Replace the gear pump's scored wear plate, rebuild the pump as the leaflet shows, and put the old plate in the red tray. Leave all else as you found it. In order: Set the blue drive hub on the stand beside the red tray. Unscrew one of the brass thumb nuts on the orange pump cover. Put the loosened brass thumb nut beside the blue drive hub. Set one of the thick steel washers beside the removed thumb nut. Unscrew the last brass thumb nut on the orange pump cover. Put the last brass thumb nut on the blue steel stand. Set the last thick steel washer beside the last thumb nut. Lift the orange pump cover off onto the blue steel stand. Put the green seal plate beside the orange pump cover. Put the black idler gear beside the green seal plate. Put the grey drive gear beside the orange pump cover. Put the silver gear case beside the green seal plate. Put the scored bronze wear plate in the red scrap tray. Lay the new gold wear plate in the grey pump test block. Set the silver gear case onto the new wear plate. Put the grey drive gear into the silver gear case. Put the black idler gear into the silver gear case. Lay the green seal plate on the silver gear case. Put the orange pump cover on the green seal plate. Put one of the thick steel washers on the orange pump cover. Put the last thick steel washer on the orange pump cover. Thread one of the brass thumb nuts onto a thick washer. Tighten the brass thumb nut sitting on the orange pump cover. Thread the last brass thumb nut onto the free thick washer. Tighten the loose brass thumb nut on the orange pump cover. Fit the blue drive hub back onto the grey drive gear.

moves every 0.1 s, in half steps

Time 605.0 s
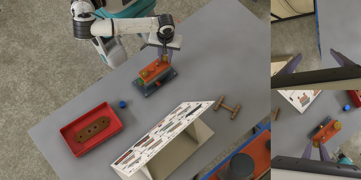C564 R514885475500600500403500524027e440808465 L630881559500600499425499434128e581811615

R500502500500524500500
R500502500500524500500
R500502500502526501500
R499502497502526501500
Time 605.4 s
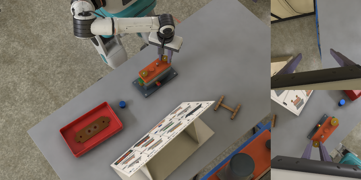C564 R514885475500600501408500539028e440807466 L630881559500600499425499434128e581811615

R499500497500524500500
hold
R500500500500508500500
hold
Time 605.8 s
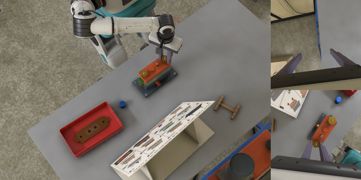C564 R514885474500600501411500546028e440806467 L630881559500600499425499434128e581811615

hold
R500498500
R500496500
R500494500
R500492500
hold
R500490500
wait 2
R500490500500502500515
R500490500500502500513
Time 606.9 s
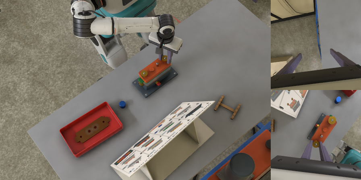C564 R514885474500600501411500546029e440806467 L630881559500600499425499434128e581811615

hold
hold
hold
hold
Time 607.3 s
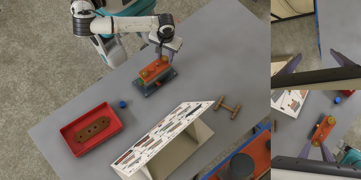C564 R514884474500600501412500547041e440806467 L630881559500600499425499434128e581811615

hold
hold
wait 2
R500482500500500500505
R498462499500496500500
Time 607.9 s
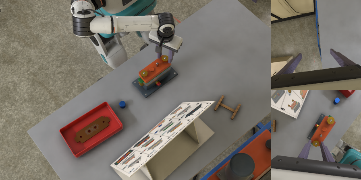C564 R514881474500600501412500547041e440806467 L630881559500600499425499434128e581811615

R497448498500484500500
R489446495500472500500
R478462486500466500505
R471482476500464500497
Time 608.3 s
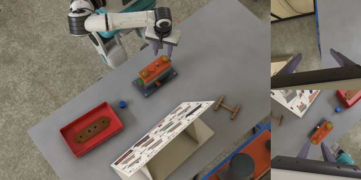C564 R511872472500600501404500526046e436805467 L630881559500600499425499434128e581811615

R471494471500464500500
R469500470499464502500
R470502473499464502507
R472502474500464500500e472510491
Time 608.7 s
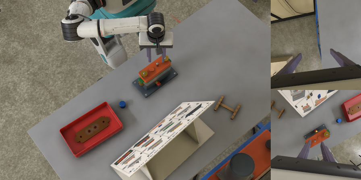C564 R504872466500600500400500498043e430808464 L630881559499600499425499434128e581811615

R473502475500464500500
R475500476500464500500
R475500476500464500500
R475502476500464500500
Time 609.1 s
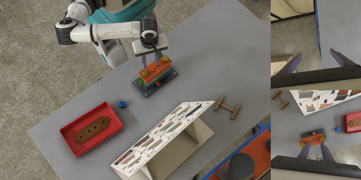C564 R498872460500600500404500471043e424811462 L630881559500600499425499434128e581811615

R474502478500464500500
R475502476499464502500
R477504477499464502500
R476504479500464500500
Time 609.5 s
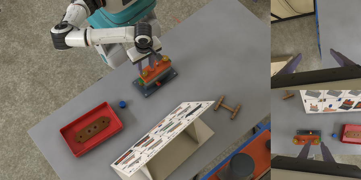C564 R492872455499600500416500445043e419815460 L630881559499600499425499434128e581811615

R476502479500464500500
R476500479500464500500
R477502480500464500500
R479502481500464500500
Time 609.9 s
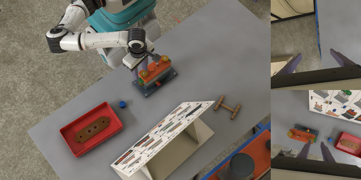C564 R487873451500600500435500424043e414819458 L630881559500600499425499434128e581811615

R477502480500464500500e483506501
R477502480500464500500
R476502479500466500500
R477502477499466502500
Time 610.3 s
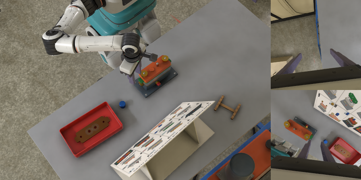C564 R482873446500600500458500409043e410821458 L630881559500600499425499434128e581811615

R477502477499464502500
R478502478500464500500
R478502478500464500500
R477504477500464500500
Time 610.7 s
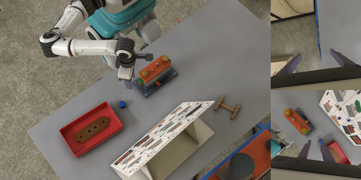C564 R477874441500600500485500401043e406824458 L630881559500600499425499434128e581811615

R476506479500464500500
R474508481500464500500
R474512481500464500500
R474518481500464500500
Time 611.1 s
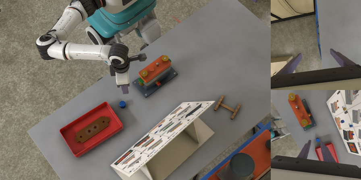C564 R471876436500600500514500401043e402828457 L630881559500600499425499434128e581811615

R477524480499464502500e482512502
R481528482499464502500
R484532485500464500500
R487540487500464500500
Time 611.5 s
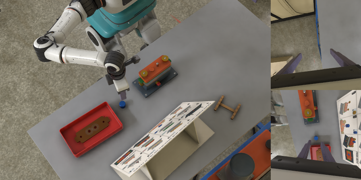C564 R467883433500600500541500409043e399832458 L630881559500600499425499434128e581811615

R493546493500464500500
R497550498500466500500
R497558501500474500500
R497564501498482499500
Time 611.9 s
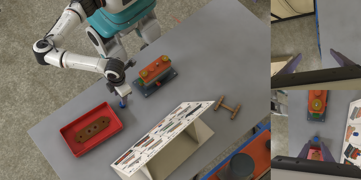C564 R466895432500600500560500420043e396837457 L630881559500600499425499434128e581811615

R497558501498490499500
R500550500e496508499
R501538498
R501526498
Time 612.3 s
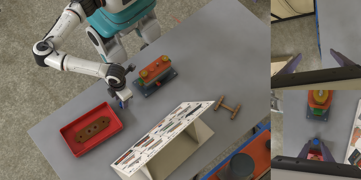C564 R466905432500600499563499422043e395839457 L630881559500600499425499434128e581811615

R500514500
hold
hold
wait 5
R500504500
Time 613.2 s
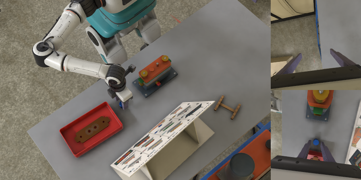C564 R466906432500600499563499422043e395840457 L630881559500600499425499434128e581811615

R500508500
R500512500
R500512500
R500512500
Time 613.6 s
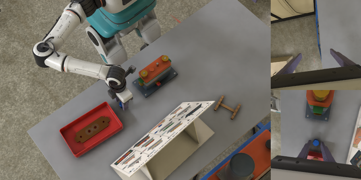C564 R466908432500600499563499422043e395841457 L630881559500600499425499434128e581811615

R500512500
R500512500
R500510500
R500510500
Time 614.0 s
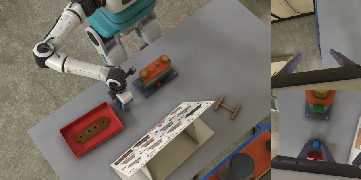C564 R466911432500600499563499422043e395841457 L630881559500600499425499434128e581811615

R500510500
R500506500
hold
R500500500500500500460
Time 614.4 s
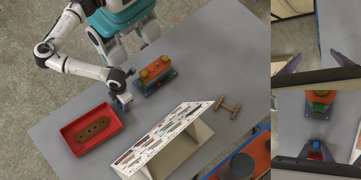C564 R466912432500600499563499422043e395842457 L630881559500600499425499434128e581811615

R500500500500500500460
R500500500500500500460
R500500500500500500460
hold
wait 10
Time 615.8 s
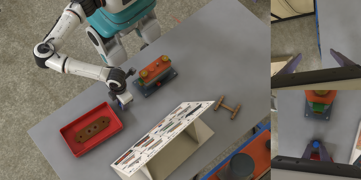C564 R466912432500600499563499422027e395842457 L630881559500600499425499434128e581811615

R500482500
R500460500
R500440500
R502428501
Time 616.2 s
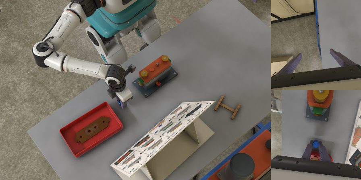C564 R466904432500600499563499422027e395840457 L630881559500600499425499434128e581811615

R501420498
R501416498502500501500e513468502
R503414502
R504416508
